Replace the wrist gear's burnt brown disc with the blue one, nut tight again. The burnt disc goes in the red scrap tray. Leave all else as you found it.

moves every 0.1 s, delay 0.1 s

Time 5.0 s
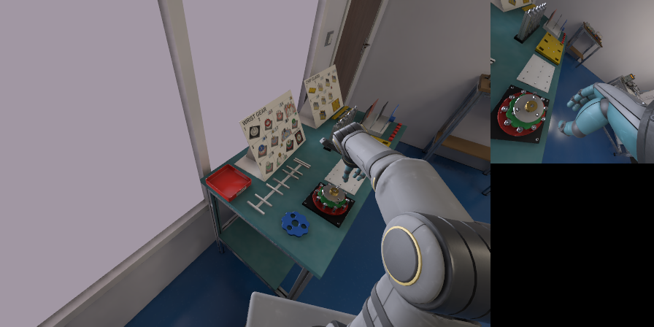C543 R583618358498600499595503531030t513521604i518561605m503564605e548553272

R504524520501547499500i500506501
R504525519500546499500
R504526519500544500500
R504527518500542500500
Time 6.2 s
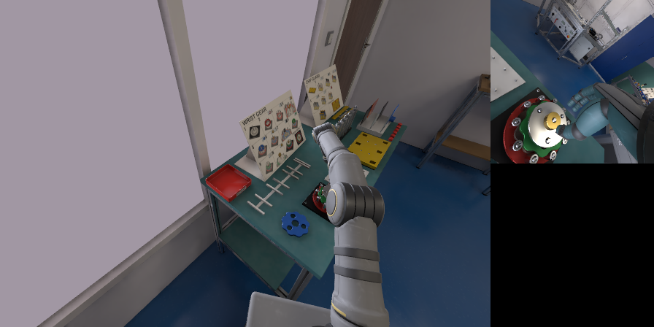C543 R585641371499600501575502434039t513514604i518565605m503565605e553585309

hold
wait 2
R500506502i500499500
R500513503
R500519504
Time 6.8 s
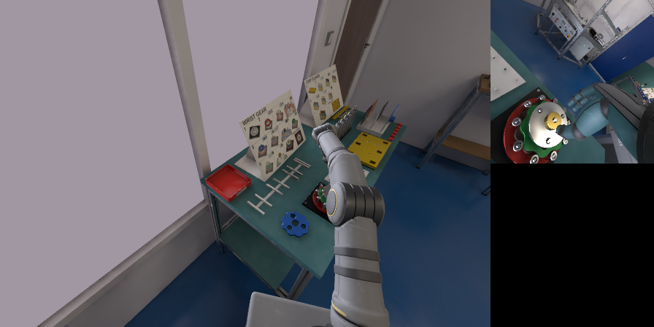C543 R585642371499600501575502434039t513513604i518565605m503565605e553586310

R500520504t500501500
R500518503500500499500
R500515501
hold
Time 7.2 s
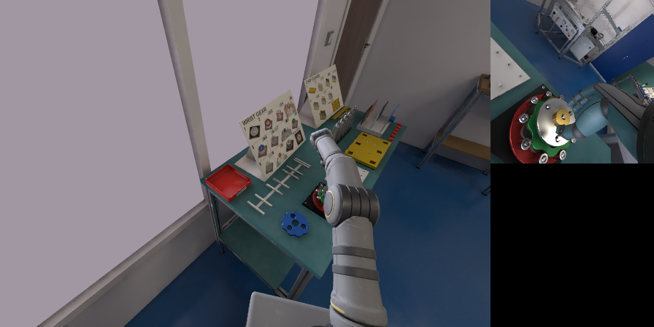C543 R585648372499600501575501434038t513514604i518564605m503565605e553588311

R500505500
hold
hold
hold
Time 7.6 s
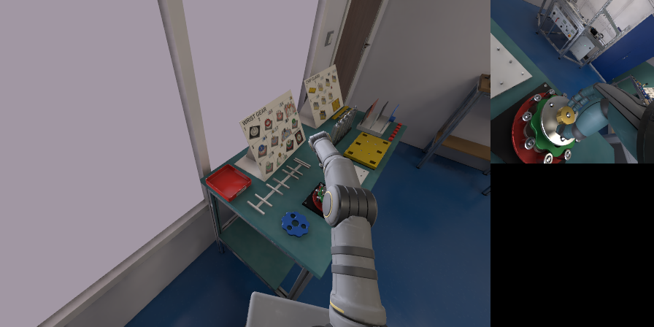C543 R584650373500600501575501434038t513514604i518564605m503565605e553589311

Rt500503500i500497500m500498500
R501500500500499501500t500505500i500495500m500496500
R500500499i500495500m500496500
R500500499500498500500t500504500i500495500m500496500
R500499499500497500500t500504500i500499500m500496500
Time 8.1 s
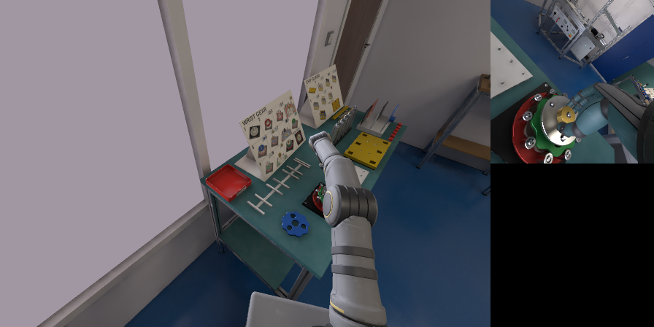C543 R584650373499600501576501435030t513518604i518560605m503561605e553589311

R500499500500496500500t500499500m500496500
R501499500500492500500t500505499i500495499m500499500
R501499500500488500500t501518495i499486496m500496498
R500500499500481500500t502523493i499483495m500494498
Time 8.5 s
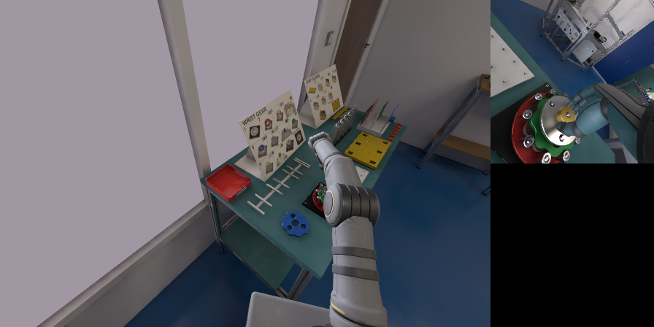C543 R584650372499600501579501439028t513519604i518559605m503558605e552587311

R500500499500474500500
R501499499500463500500t502524492i500483495m501493498e501464476
R501499499500453500500t501524492i500482495
R501499500500441500500t501525492
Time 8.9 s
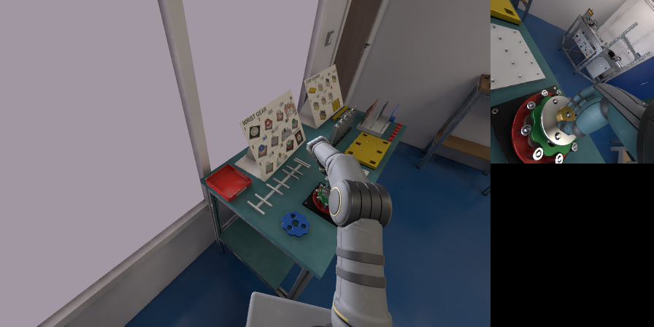C543 R585650372499600500594501466025t514520604i518558605m503557605e552579306

R501499500500432500500t502528489i499481493m500493497
R501499499500426501500t503531487i498480493m500492497
R501499499500423501500
R501500499500425500500t504531487
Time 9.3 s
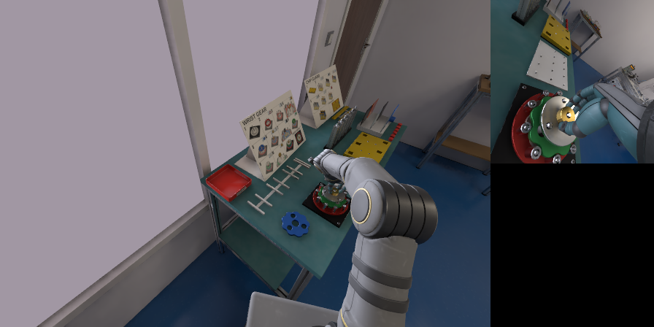C543 R585650372498600499588502547024t512521604i518557605m503557604e555564291

R501500499500429500500
R501501499500433500500t504529488e559505469
R502502500501435500500t503527490
R502501500501436501500
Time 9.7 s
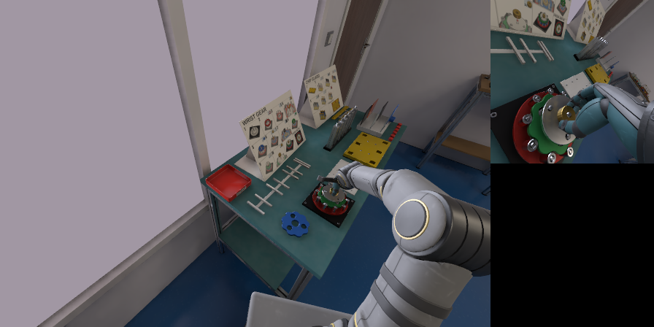C543 R585650372500600496539503592024t513522604i518559605m503558604e563562284

R503499501502432502500t503528489i499478492m501491497
R503498502502428502500t504529488
R504498502502424503500
R504498502501422503500
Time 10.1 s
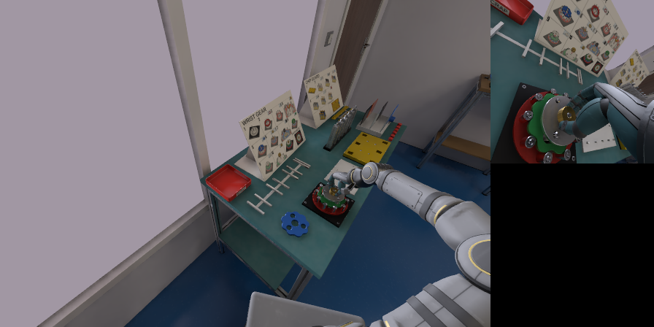C543 R585650373503600497466504594024t512521604i518558605m503557604e591577276

R503499501501421503500
R502500500500426503500
R501500499500447503500t499530488i499479493m501494498
Rt497529489i499479493
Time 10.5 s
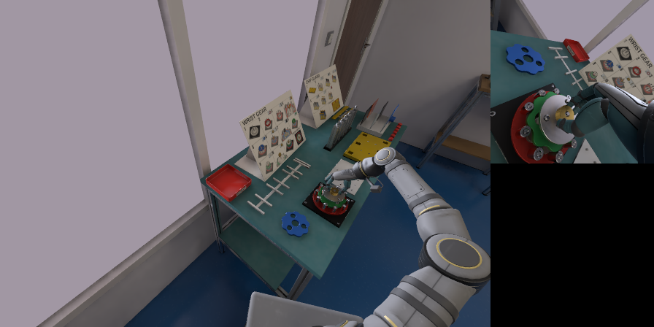C543 R586650373503600500408503539024t517521604i518559605m503556604e596599287

hold
Rt497527490i500479493m501494498
hold
hold
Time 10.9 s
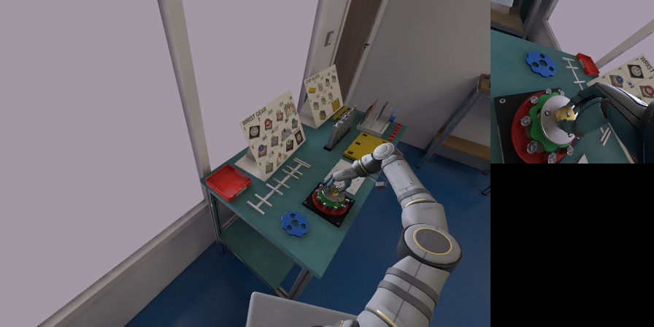C543 R586650373502600500403502523024t514521604i519559606m503557605e592603294

R501500500t499519494i498486496m500495498
Rt501506499i499496499m500498500
R501500500500503501500t501499500i499501500m499500500
R501500500500510501500t501499500i500501500m500501500
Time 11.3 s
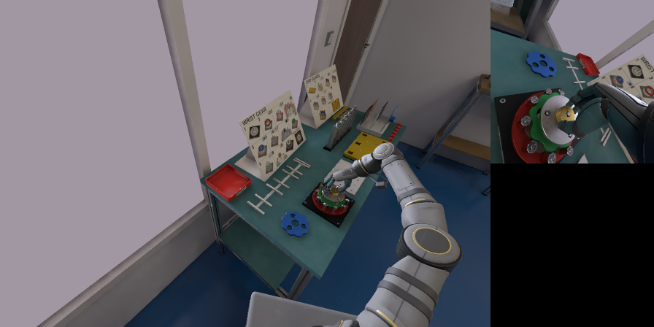C543 R586650373502600500403502522026t513520604i519560606m503558605e591603295

R501500500500530500500t501499500i499502500m500502500e521488468
R501500500499553500500t500498500i500502500m500503500
R501500499500570501500t500494500i499505500m500506500
R500500498501578502500t499495500m500504500
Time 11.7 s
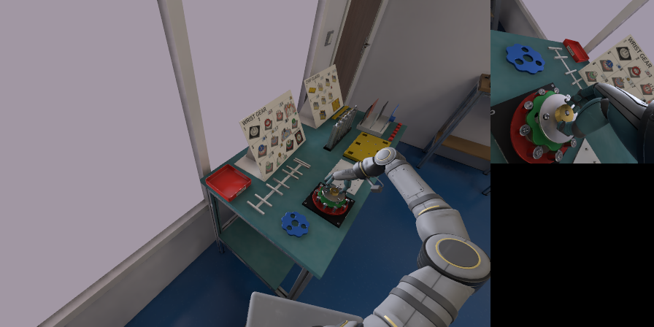C543 R586650373503600499416503555031t514518604i519562606m503561605e596600287

R499502497501580502500t499497500i499501499
R499504497501580502500
R500503497501576501500i500499500e416420514
R502499497502571501500
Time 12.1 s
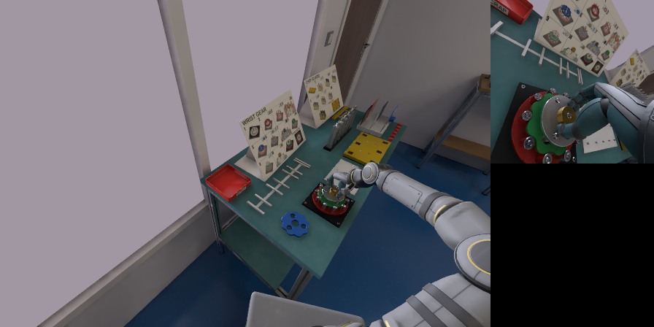C543 R585651373501600496487504599037t513514604i518564605m503564605e591578276

R505498498502569500500
R506497499502571500500i499501501
R505496501502574499500e443498531
R504496502502578498500i498502501m501501501e462512535
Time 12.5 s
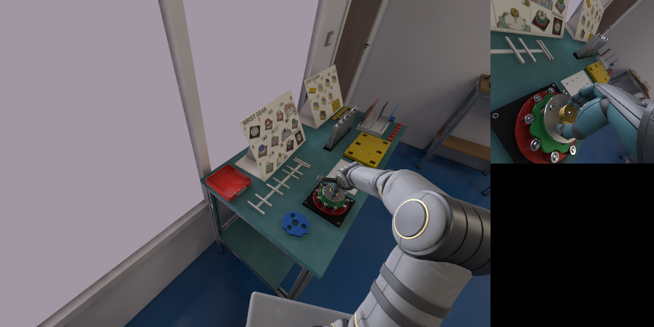C543 R585651372497600497558504581037t513514604i519563605m503564605e564562284

R503497502501580497500
R501497502500582497500
R499498501499582498500i500500499
R497499500499581498500i501500499
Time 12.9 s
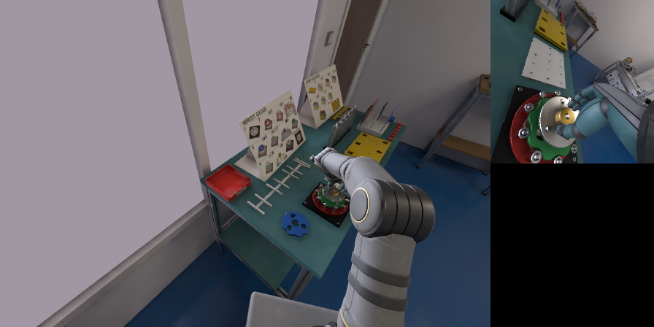C543 R586650372497600501600503508038t513514604i517564606m504565606e554567295

R496500500499574499500t500501500m499499500
R496501499499553499500
R496501499
R497500498499512500500
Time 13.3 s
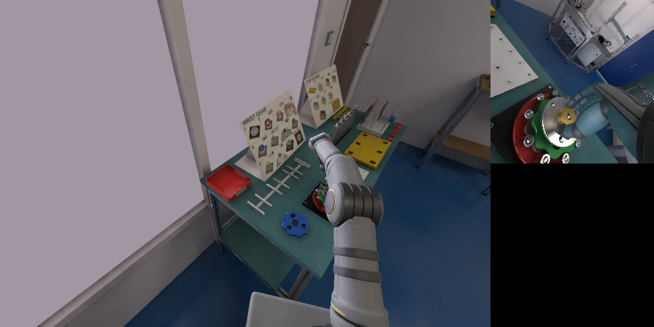C543 R585650373499600502578502437037t513514604i518564605m503564606e552587310

hold
hold
hold
R501500500t500503500i500497500m500496499
Rt500505500i500496500m500494499
